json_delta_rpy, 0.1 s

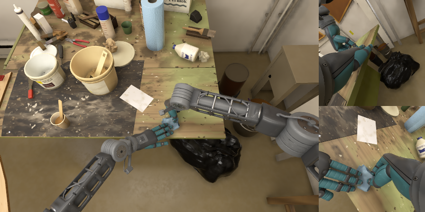R 557 124 817, -37 -10 -92, 89 24 -38, 1, tips 16 34 124, 16 56 124, 6 44 70, -10 40 64. L 477 231 764, 17 -13 -98, -36 91 -19, 33, tips 56 -104 75, 28 -145 94, 4 -158 97, -17 -145 97. Base. Camera 233 201 1587, 46 -3 -89, -13 -99 -4

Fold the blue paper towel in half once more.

{"right": {"position": {"x": 0.5, "y": 0.0, "z": 0.9}, "rotation": {"roll": 0.6, "pitch": -2.1, "yaw": 0.0}, "grip": 0.11, "index": {"index_x": -0.3, "index_y": 2.6, "index_z": -0.3}, "middle": {"middle_x": 0.0, "middle_y": -0.1, "middle_z": 1.2}}, "left": {"position": {"x": 0.3, "y": 0.1, "z": 0.1}, "grip": 0.18, "index": {"index_x": -0.3, "index_y": 1.2, "index_z": 1.2}, "middle": {"middle_x": -0.2, "middle_y": 1.2, "middle_z": 0.5}}}
